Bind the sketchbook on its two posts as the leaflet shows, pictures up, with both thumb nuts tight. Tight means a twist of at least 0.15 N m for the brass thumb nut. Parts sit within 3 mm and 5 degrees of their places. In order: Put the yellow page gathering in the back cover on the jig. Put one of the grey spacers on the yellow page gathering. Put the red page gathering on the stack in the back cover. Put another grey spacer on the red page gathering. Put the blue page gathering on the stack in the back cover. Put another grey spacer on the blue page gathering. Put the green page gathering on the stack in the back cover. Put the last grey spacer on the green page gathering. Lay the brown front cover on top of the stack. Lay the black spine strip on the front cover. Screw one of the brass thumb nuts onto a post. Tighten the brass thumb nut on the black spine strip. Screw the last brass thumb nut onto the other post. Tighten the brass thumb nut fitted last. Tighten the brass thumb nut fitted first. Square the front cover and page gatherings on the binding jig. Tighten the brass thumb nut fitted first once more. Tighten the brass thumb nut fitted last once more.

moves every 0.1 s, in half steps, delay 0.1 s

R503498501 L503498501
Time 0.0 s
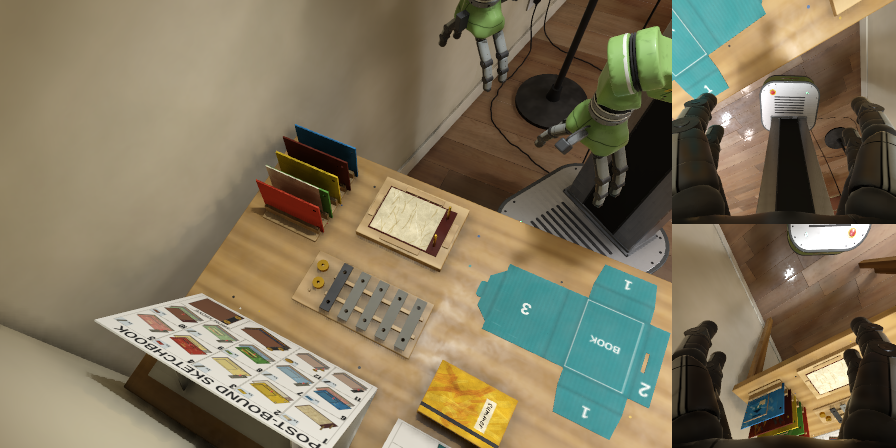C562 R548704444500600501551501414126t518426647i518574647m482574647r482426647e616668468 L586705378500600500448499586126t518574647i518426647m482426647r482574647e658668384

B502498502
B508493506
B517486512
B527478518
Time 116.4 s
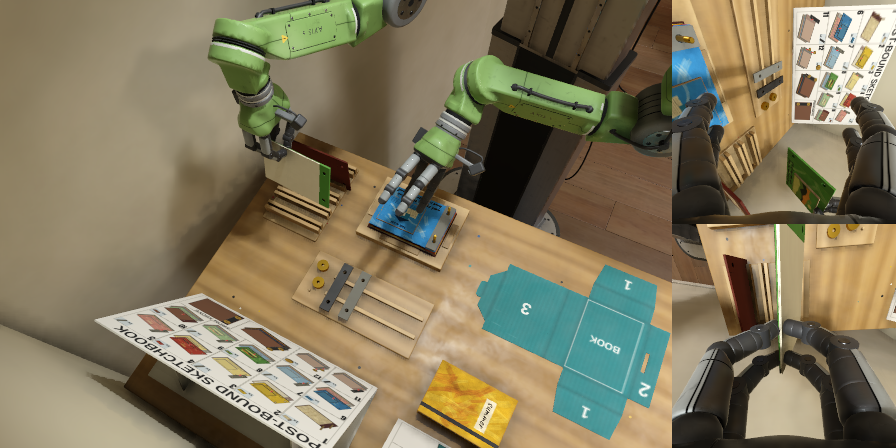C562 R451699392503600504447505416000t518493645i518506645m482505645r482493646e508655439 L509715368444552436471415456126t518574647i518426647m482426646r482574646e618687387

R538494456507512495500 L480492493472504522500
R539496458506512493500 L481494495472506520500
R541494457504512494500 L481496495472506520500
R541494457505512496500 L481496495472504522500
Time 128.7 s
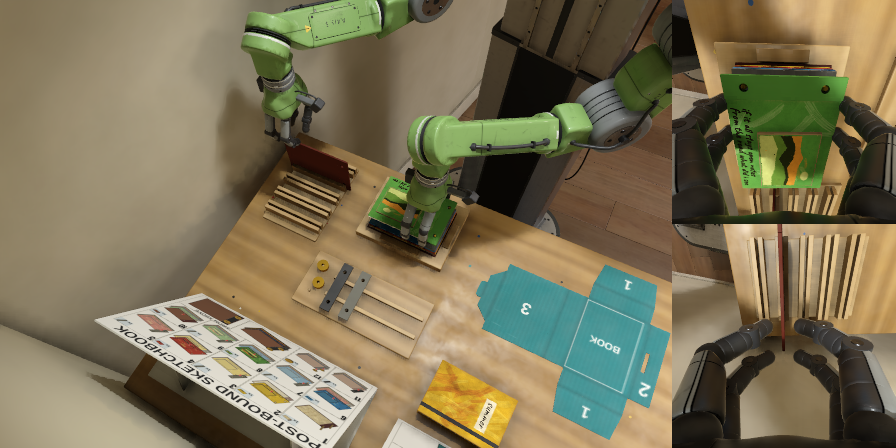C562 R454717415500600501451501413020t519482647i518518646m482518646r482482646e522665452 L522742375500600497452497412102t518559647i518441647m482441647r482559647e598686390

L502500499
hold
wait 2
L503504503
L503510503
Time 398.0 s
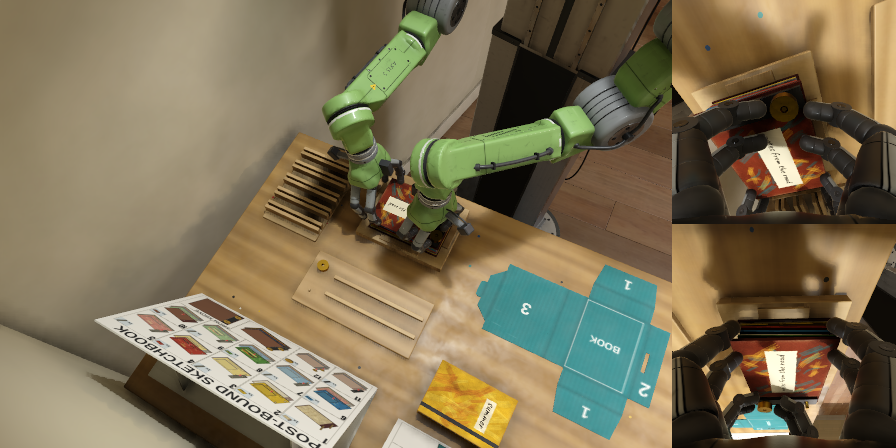C562 R500743388521597488549501587084t518450647i518550647m482555646r482446646e530680458 L523744366500600499425500433031t519524631i518477631m482476630r482524631e596684389

hold
hold
hold
hold
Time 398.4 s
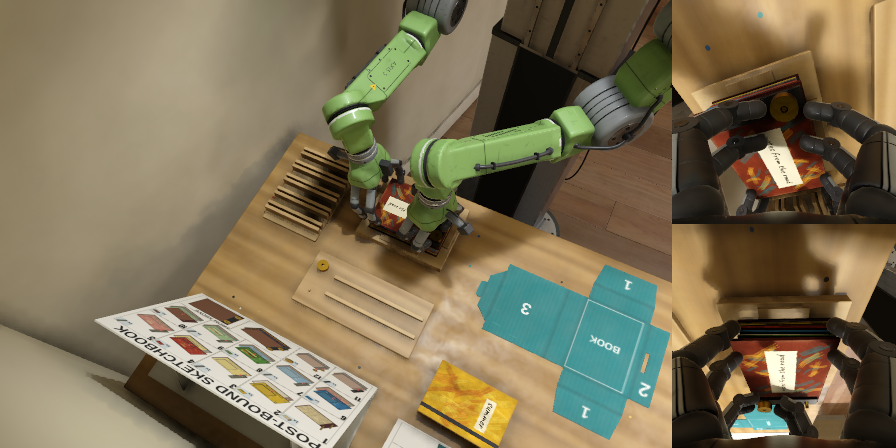C562 R500743388521597487549501587084t518450647i518550647m482555646r482446646e530680458 L523744366500600499425500433031t519524631i518477631m482476630r482524631e596684389

hold
hold
R502506499
R502508499 L502500499
hold
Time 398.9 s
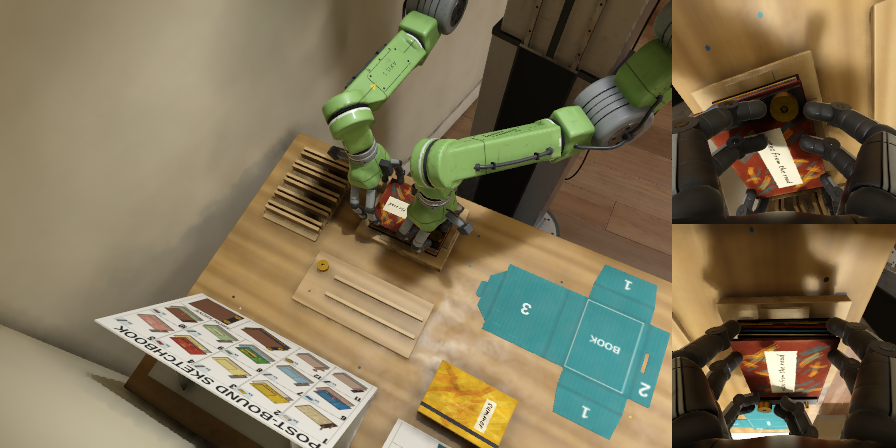C562 R500743388521597487549501587084t518450647i518550647m482555646r482446646e530680458 L523744366500600499425500433031t519524631i518477631m482476630r482524631e596684389

hold
hold
hold
hold
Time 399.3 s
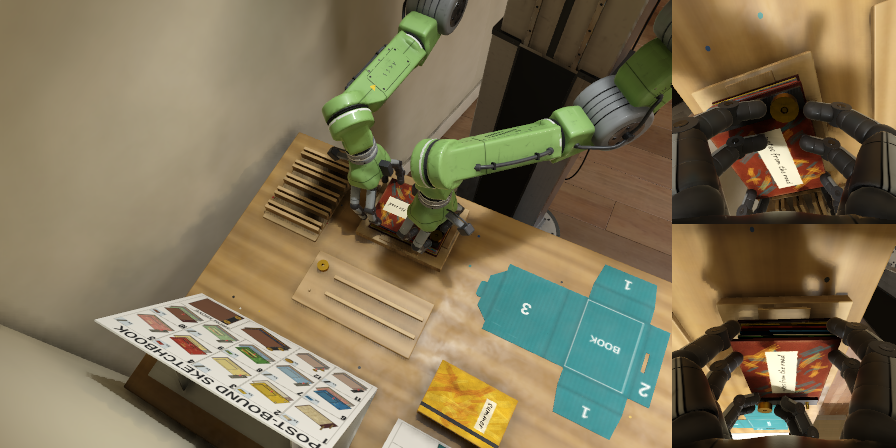C562 R500743388521597487549501587084t518450647i518550647m482556646r482446646e530680458 L523744366500600499425500433031t519524631i518477631m482476630r482524631e596684389

hold
hold
L500500500
hold
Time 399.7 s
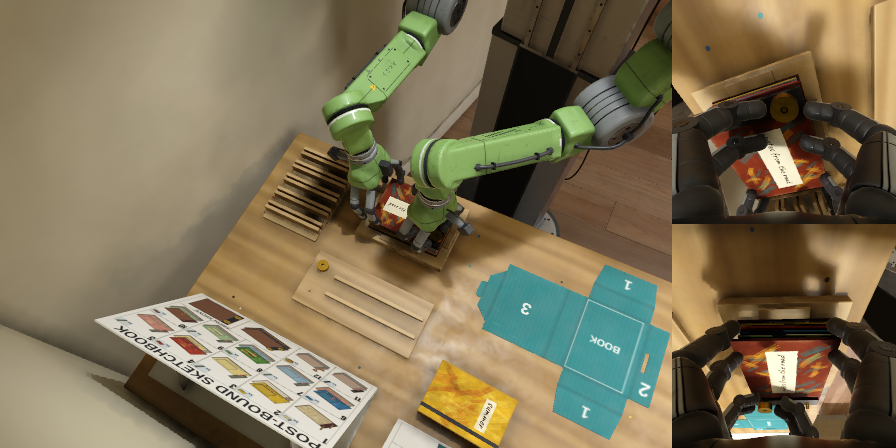C562 R500743388521597487549501587084t518450647i518550647m482556646r482446646e530680458 L523744366500600499425500433031t519524631i518477631m482476630r482524631e596684389

hold
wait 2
Lt500496500i500503500m500503500r500497500
Lt500493500i500505500m500505500r500495500
Li500505500r500495500
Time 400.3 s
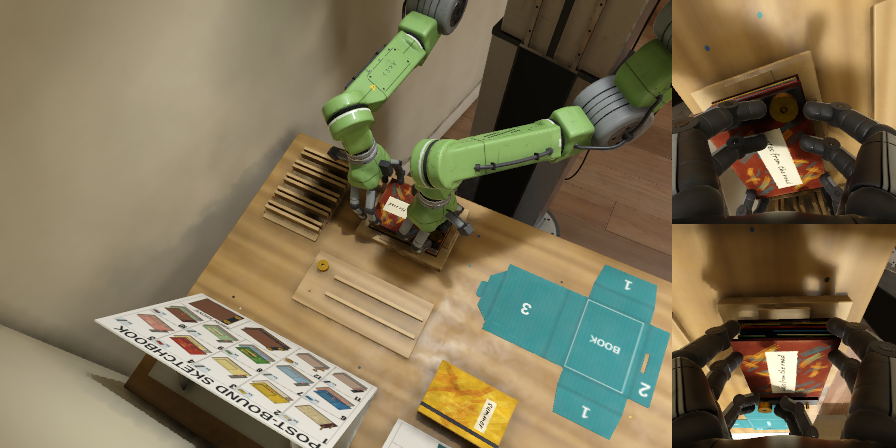C562 R500743388521597487549501587084t518450647i518550647m482556646r482446646e530680458 L523744366500600499425500433030t519523631i518477631m482477630r482523631e596684389

Li500505500m500505500r500495500
Li500505500m500505500r500495500
Lt500498499i500505499m500505500r500496500
L502502499t500496499m500503500r500497500
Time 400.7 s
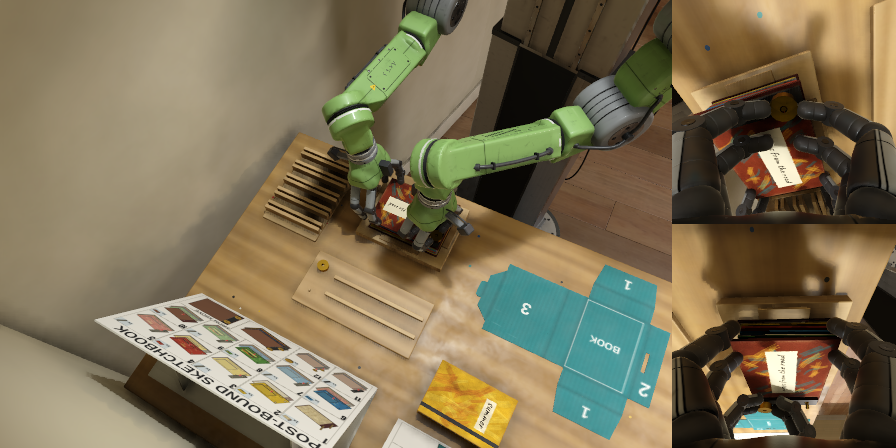C562 R500743388521597487549501587084t518450647i518550647m482556646r482446646e530680458 L523744366500600499425499433021t519518631i518482631m482483630r482517631e596684389

Lt500498499i500501499m500501500r500499500
Lt500493496i500513493m500510494r500489494
Lt500487492i500523486m500520487r500480487
Lt500485491i500525484m500521486r500479486
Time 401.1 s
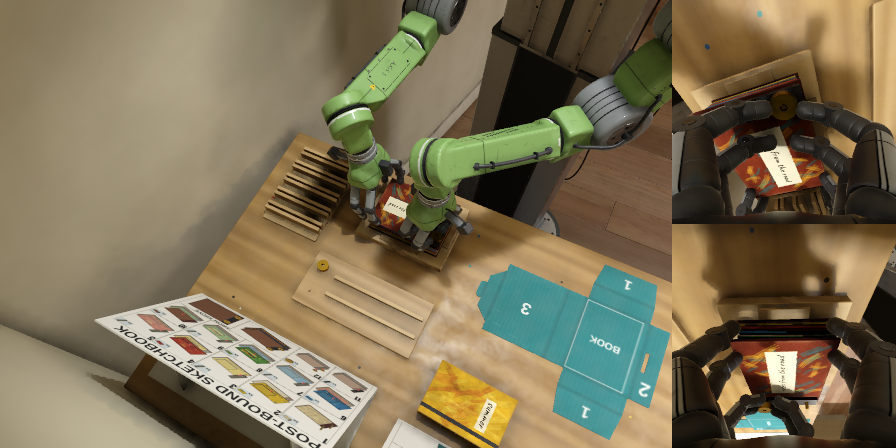C562 R500743388521597487549501587084t518450647i518550647m482555646r482446646e530680458 L523744366500600499426499433018t519517630i518483630m482488629r482512629e596684389

Lt500487494i500521489m500511494r500489494
Lt500495500i500507499m500505500r500494499
L500504496501502502500t500508508i500489509m500489508r500510507
Lr500510506
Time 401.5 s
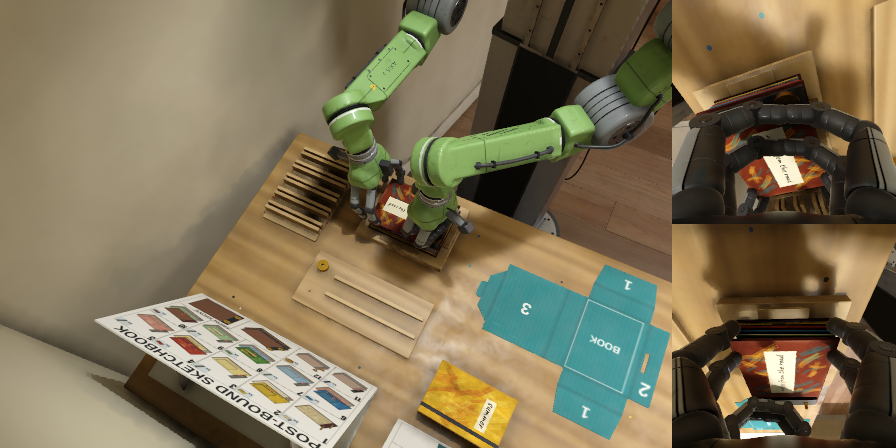C562 R500743388521597487549501587084t518450647i518550647m482555646r482445646e530680458 L523743366500600499426499433000t519506623i518497623m482496624r482504625e596684389

hold
hold
Lm500499500
hold
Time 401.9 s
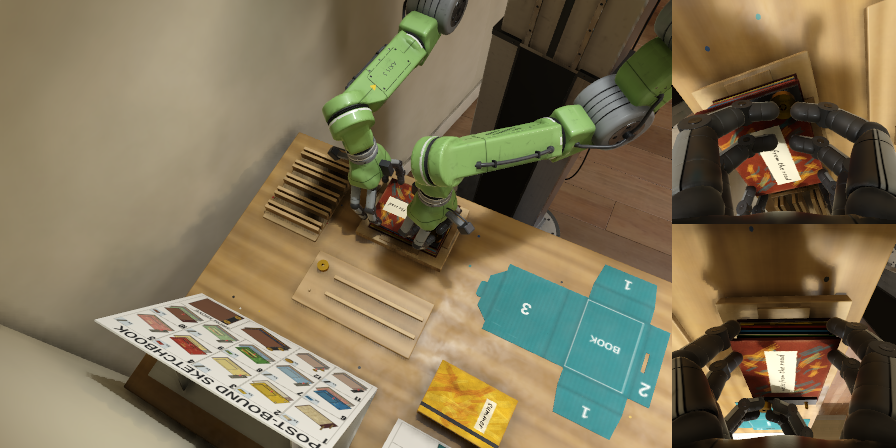C562 R500743388521597487549501587084t518450647i518550647m482555646r482446646e530680458 L523742366500600498425498434010t519513629i518487628m482486631r482514631e596683389

hold
Lt500504502i500496503m500496500r500503500
Lt500511503i500490502m500491500r500509500
Lt500512503i500488503m500490500r500510500
Lt500507501i500489504r500508500
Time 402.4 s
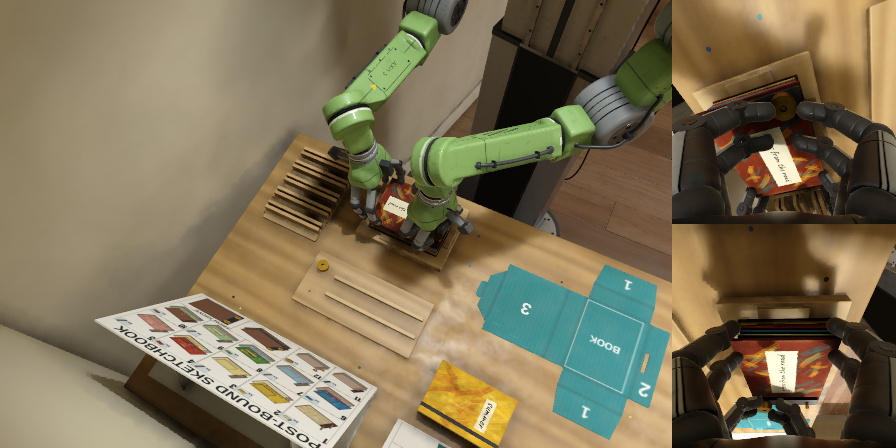C562 R500743388521597487549501587084t518450647i518550647m482556646r482446646e530680458 L523743366500600498425499434022t519521631i518483627m482481631r482519631e596683389

Lt500502499m500496500
Li500498500
hold
Li500501500
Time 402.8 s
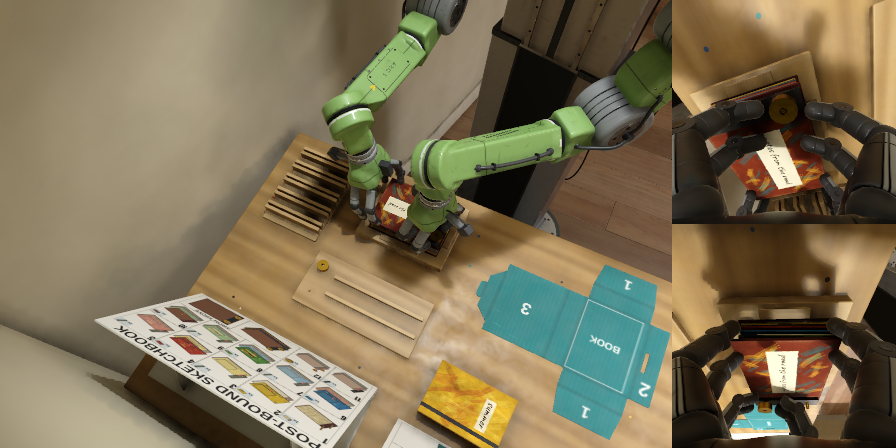C562 R500743388521597487549501587084t518450647i518550647m482556646r482447646e530680458 L523744366500600499425499434035t519525631i518474631m482475631r482525631e596684389

hold
hold
hold
hold
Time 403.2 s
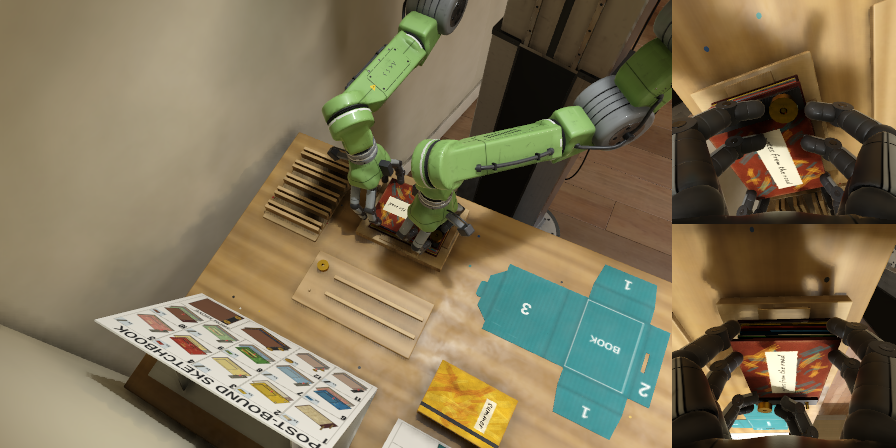C562 R500743388521597487549501587084t518450647i518550647m482556646r482446646e530680458 L523744366500600499425499434034t519525630i518475631m482475631r482525631e596684389

hold
hold
hold
hold
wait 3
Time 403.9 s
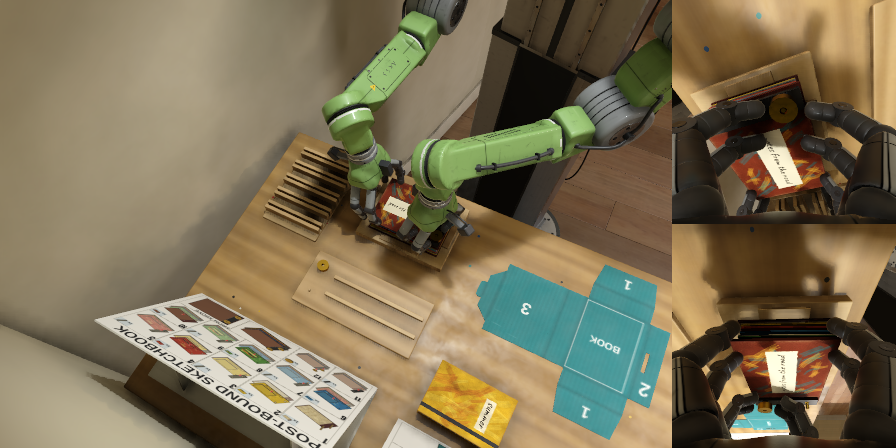C562 R500743388521597487549501587084t518450647i518550647m482556646r482446646e530680458 L523744366500600499425499434034t519525630i518475631m482475631r482525631e596684389

hold
hold
hold
hold
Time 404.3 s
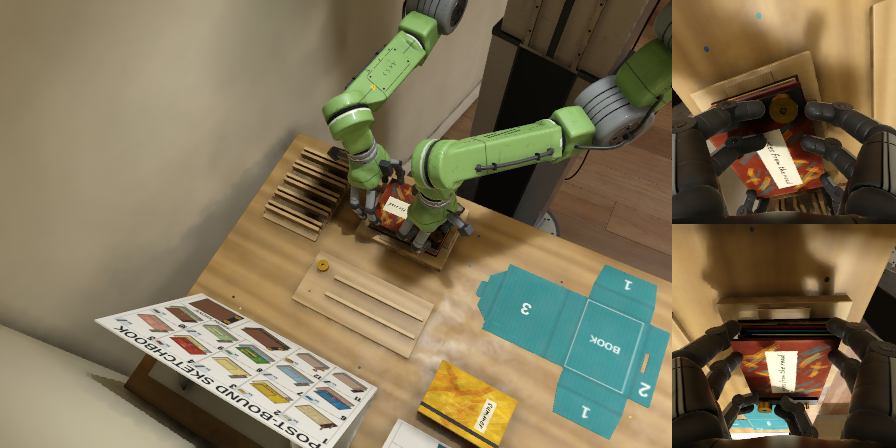C562 R500743388521597487549501587084t518450647i518550647m482556646r482446646e530680458 L523744366500600499425499434034t519525630i518475631m482475631r482525631e596684389

hold
hold
hold
hold
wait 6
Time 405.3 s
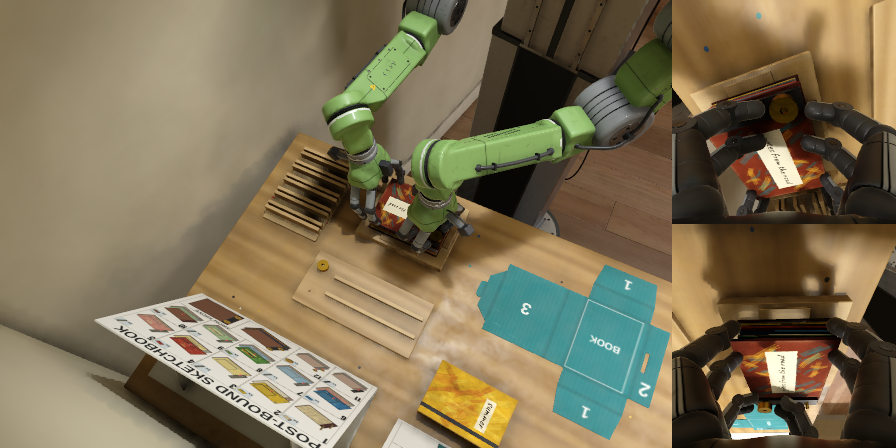C562 R500743388521597487549501587084t518450647i518550647m482556646r482446646e530680458 L523744366500600499425499434034t519525630i518475631m482475631r482525631e596684389

hold
hold
hold
hold
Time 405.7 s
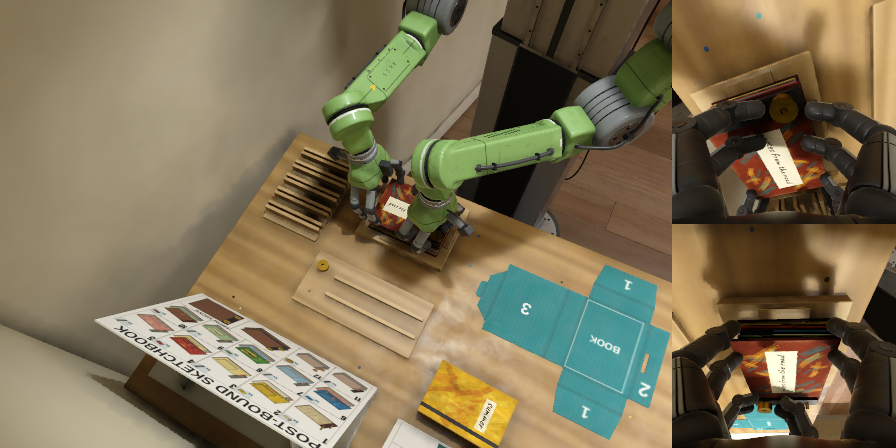C562 R500743388521597487549501587084t518450647i518550647m482556646r482446646e530680458 L523744366500600499425499434034t519525630i518475631m482475631r482525631e596684389

hold
hold
hold
hold
hold
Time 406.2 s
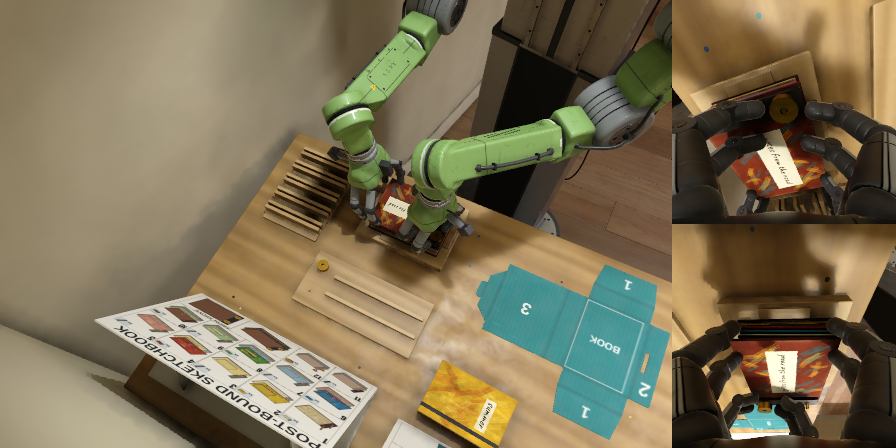C562 R500743388521597487549501587084t518450647i518550647m482556646r482446646e530680458 L523744366500600499425499434034t519525630i518475631m482475631r482525631e596684389

hold
hold
hold
L501492502
L501486502
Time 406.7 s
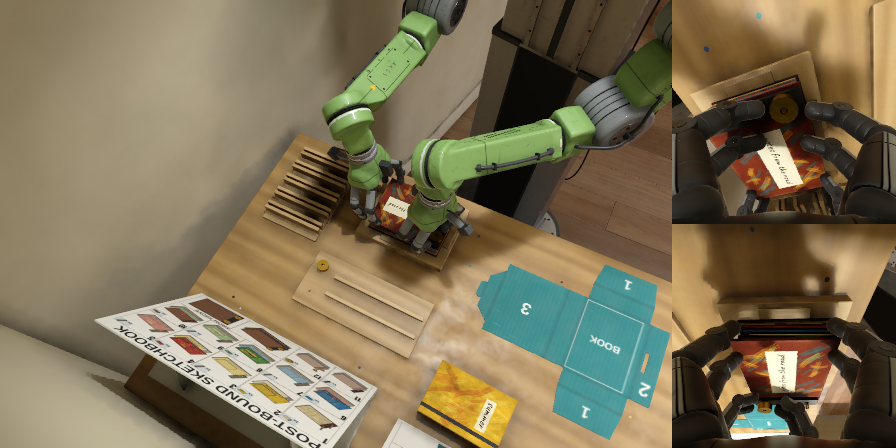C562 R500743388521597487549501587084t518450647i518550647m482556646r482446646e530680458 L523744366500600499425499434034t519525630i518475631m482475631r482525631e596684389

L500480500
L502480499
hold
L502496499
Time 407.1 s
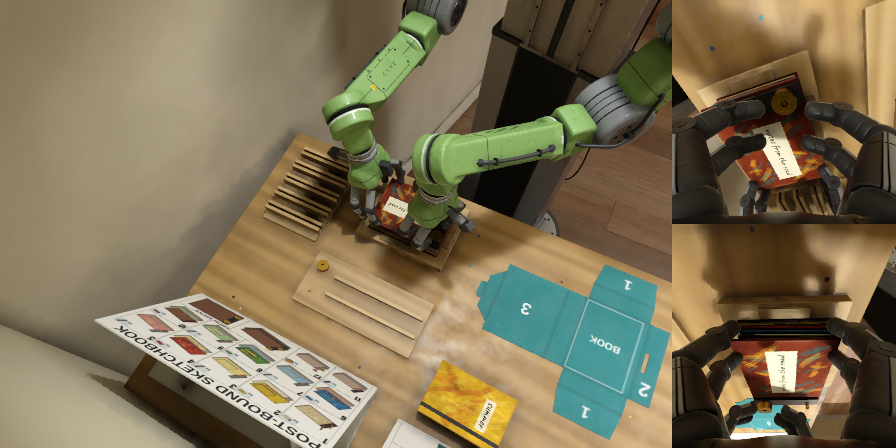C562 R500743388521597487549501587084t518450647i518550647m482556646r482446646e530680458 L523740366499600499425499434034t519525630i518475631m482475631r482525631e596683389

hold
hold
hold
hold
Lt500489503i500508503m500508503r500492503
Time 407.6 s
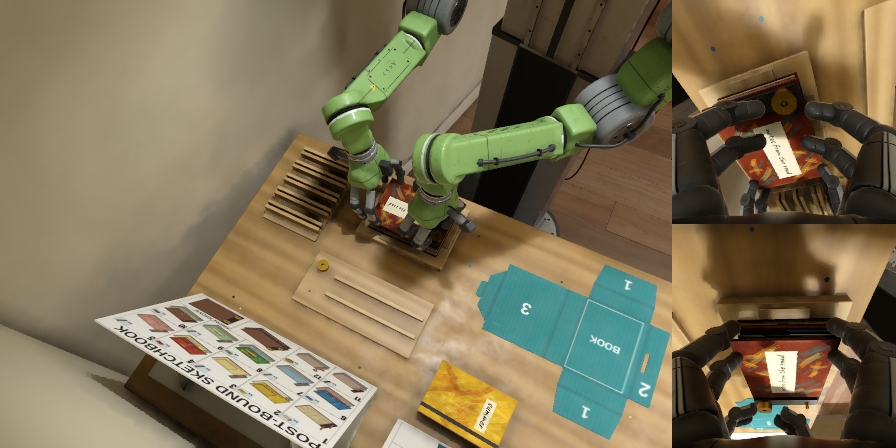C562 R500743388521597487549501587084t518450647i518550647m482556646r482446646e530680458 L523740366500600499425499434034t519525630i518475631m482475631r482525631e596683389

Lt500489503
Lt500492503i500508503m500508503r500492503
Lt500498503i500506503m500503504r500497504
Li500503504m500500504r500500504
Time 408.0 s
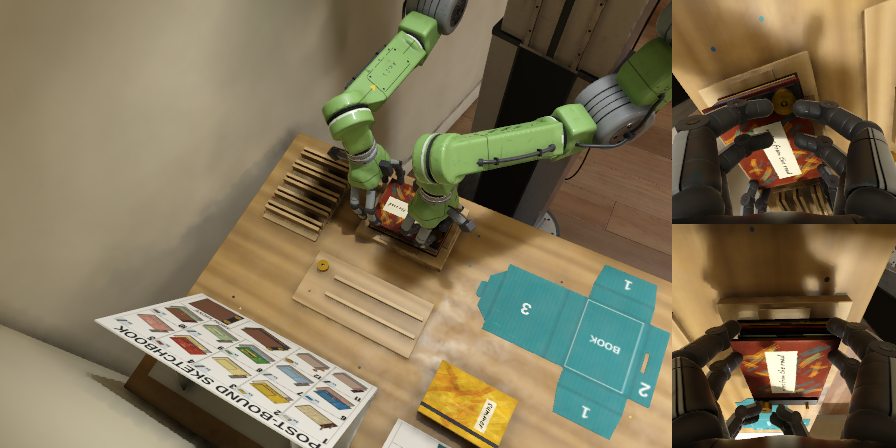C562 R500743388521597487549501587084t518450647i518550647m482556646r482446646e530680458 L523740366500600499425499434016t519515634i518483634m482483634r482517634e596683389

Lt500501503i500500504m500498504r500502504
Li500498504m500496504r500504504
Lt500501502i500497504m500496504r500504504
Lt500501502i500496504m500496504r500504504
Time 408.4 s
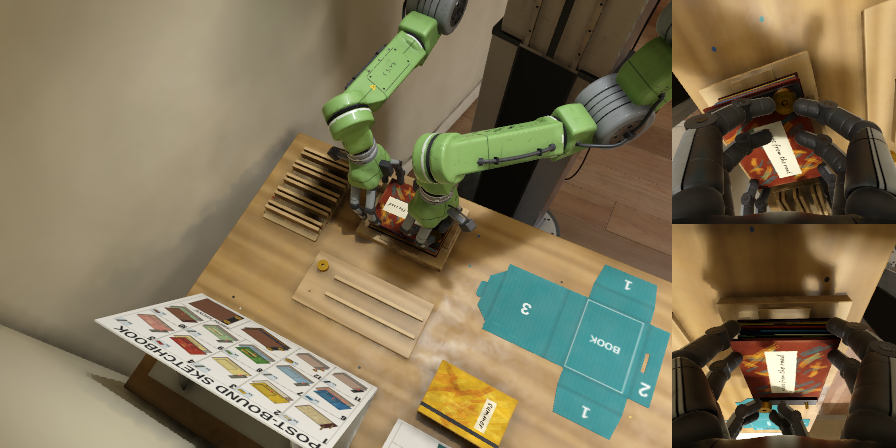C562 R500743388521597487549501587084t518450647i518550647m482556646r482446646e530680458 L523740366500600499425499434016t519515637i518483639m482480640r482520640e596683389

Lt500501501i500495504m500495504r500505504
Lt500503503i500495504m500495504r500505504
Lt500508507i500495504m500495504r500505504
Lt500509507i500496503r500503502
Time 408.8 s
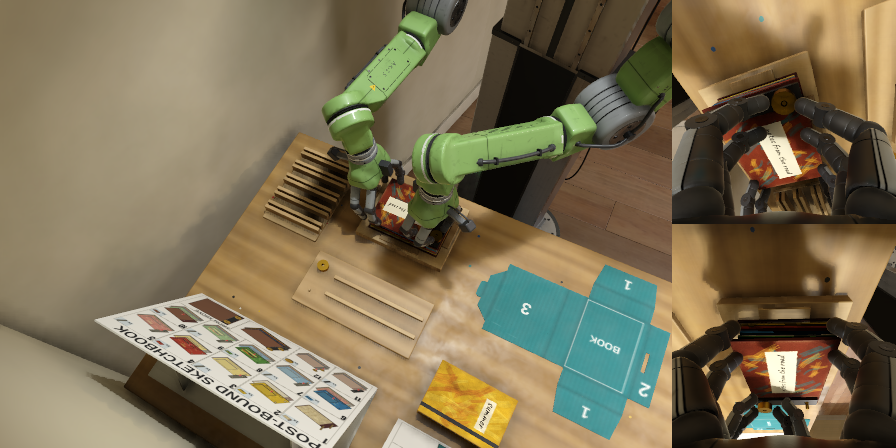C562 R500743388521597487549501587084t518450647i518550647m482556646r482446646e530680458 L523740366500600499425499434025t519518640i518477644m482473645r482527645e596683389

Lm500498501
hold
hold
hold
hold
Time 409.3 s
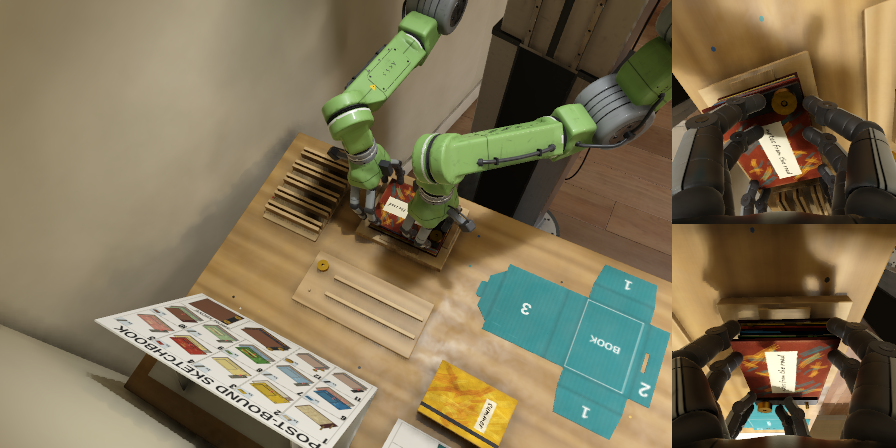C562 R500743388521597487549501587084t518450647i518550647m482556646r482446646e530680458 L523740366500600499425499434035t519526646i518474647m482471647r482529647e596683389

hold
hold
hold
hold
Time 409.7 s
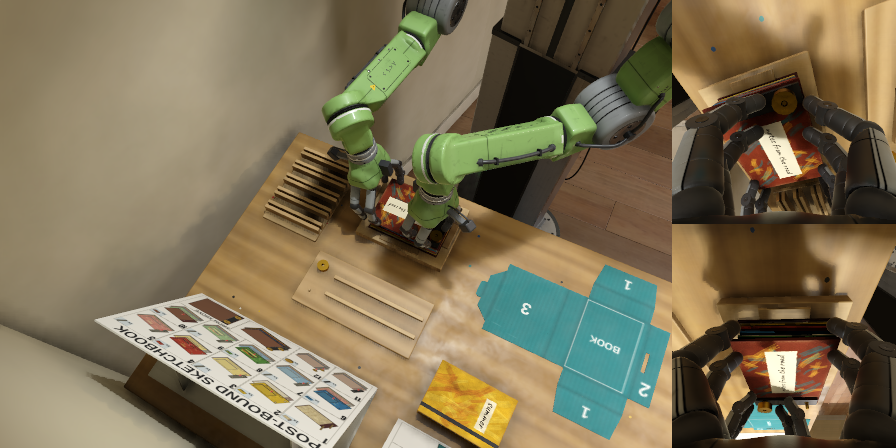C562 R500743388521597487549501587084t518450647i518550647m482555646r482446646e530680458 L523740366500600499425499434036t519526646i518474647m482471647r482529647e596683389

hold
hold
hold
hold
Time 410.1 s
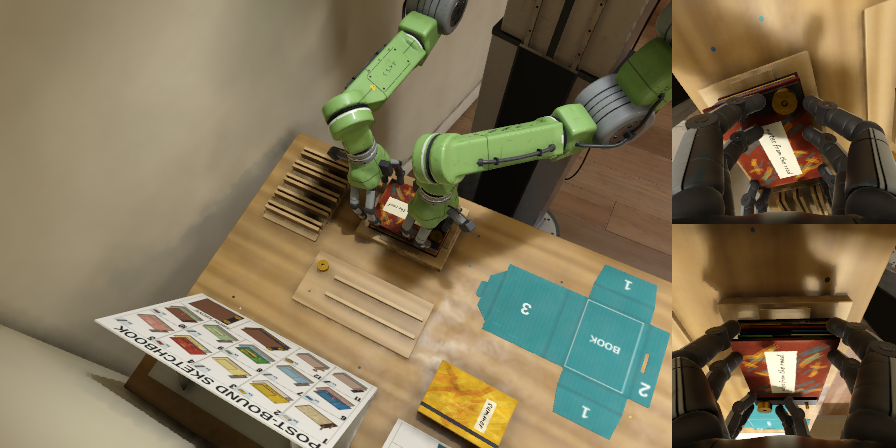C562 R500743388521597487549501587084t518450647i518550647m482555646r482446646e530680458 L523740366500600499425499434036t519526646i518474647m482471647r482529647e596683389

hold
hold
hold
hold
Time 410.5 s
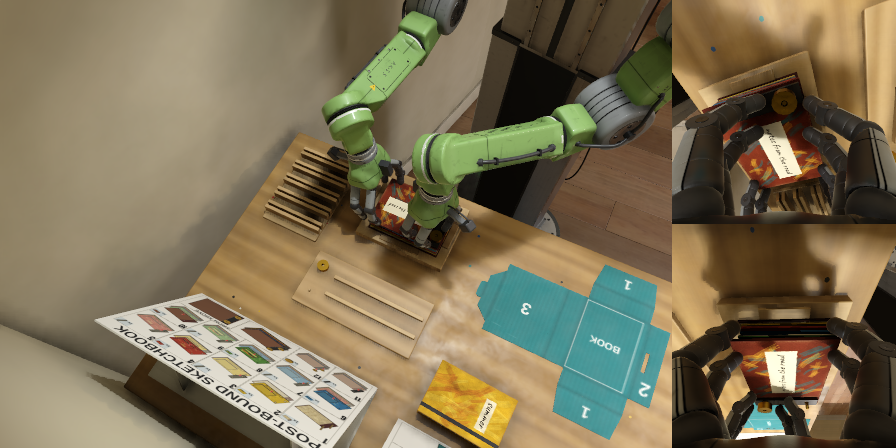C562 R500743388521597487549501587084t518450647i518550647m482556646r482446646e530680458 L523740366500600499425499434036t519526646i518474647m482471647r482529647e596683389

hold
hold
hold
hold
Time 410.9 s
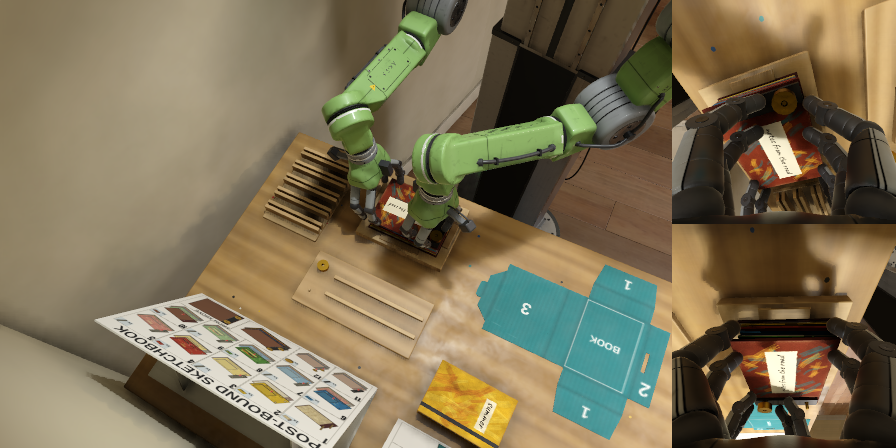C562 R500743388521597487549501587084t518450647i518550647m482556646r482446646e530680458 L523740366500600499425499434036t519526646i518474647m482471647r482529647e596683389

hold
hold
hold
hold
hold
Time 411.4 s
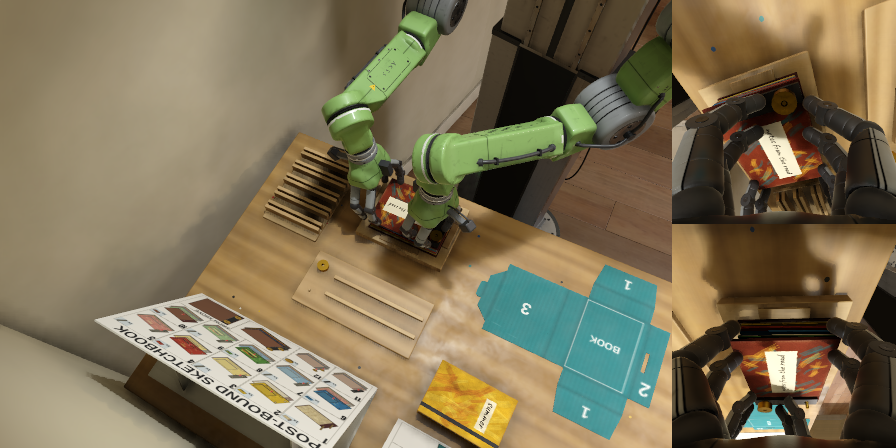C562 R500743388521597487549501587084t518450647i518550647m482555646r482446646e530680458 L523740366500600499425499434036t519526646i518474647m482471647r482529647e596683389

hold
hold
hold
hold
hold
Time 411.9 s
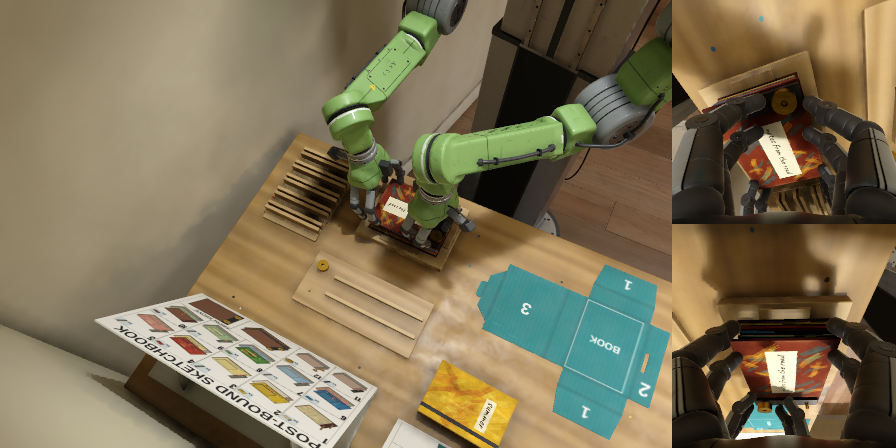C562 R500743388521597487549501587084t518450647i518550647m482555646r482446646e530680458 L523740366500600499425499434036t519526646i518474647m482471647r482529647e596683389

hold
hold
hold
hold
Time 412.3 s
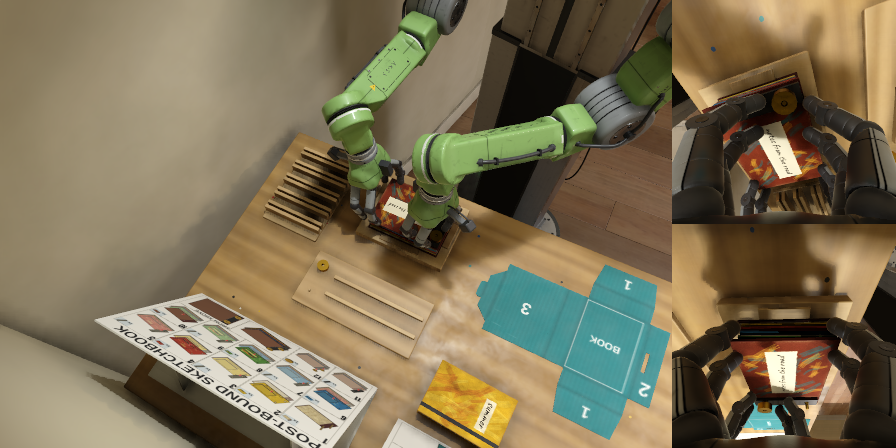C562 R500743388521597487549501587084t518450647i518550647m482556646r482446646e530680458 L523740366500600499425499434035t519526646i518474647m482471647r482529647e596683389

hold
hold
hold
hold
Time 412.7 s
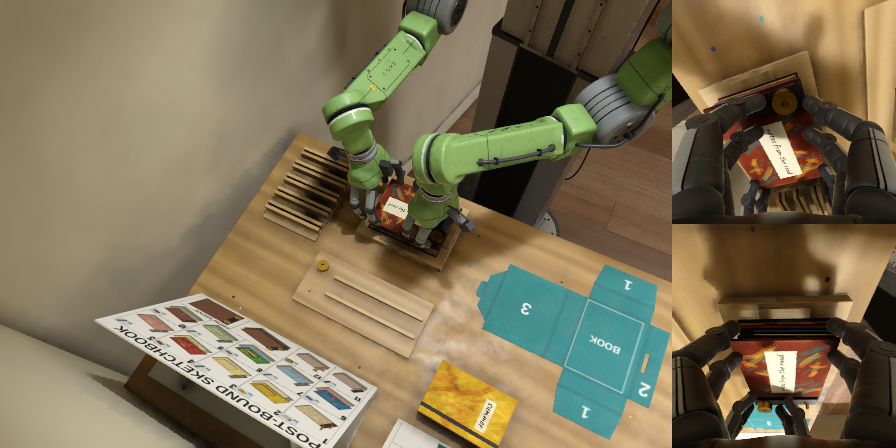C562 R500743388521597487549501587084t518450647i518550647m482555646r482446646e530680458 L523740366500600499425499434035t519526646i518474647m482471647r482529647e596683389

hold
hold
hold
hold
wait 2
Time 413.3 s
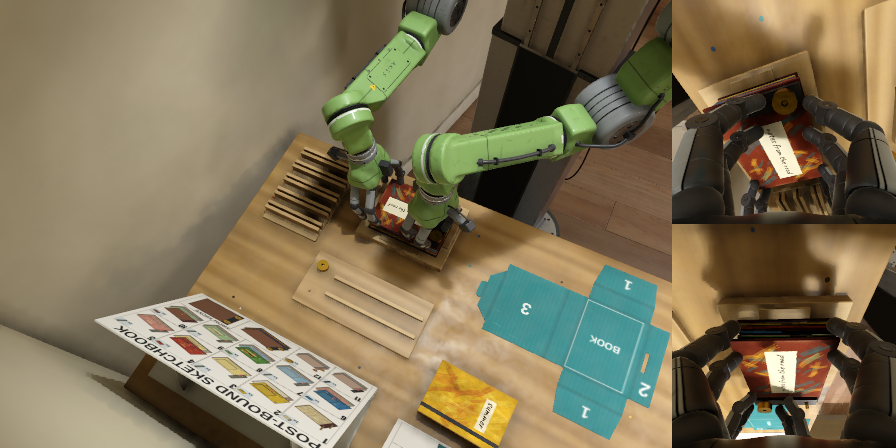C562 R500743388521597487549501587084t518450647i518550647m482555646r482446646e530680458 L523740366500600499425499434035t519526646i518474647m482471647r482529647e596683389

hold
hold
hold
hold
hold
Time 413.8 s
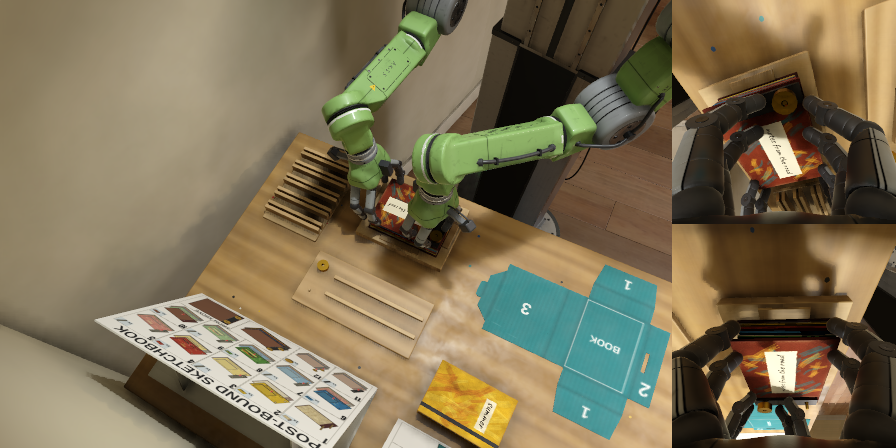C562 R500743388521597487549501587084t518450647i518550647m482555646r482446646e530680458 L523740366500600499425499434035t519526646i518474647m482471647r482529647e596683389

hold
hold
hold
hold
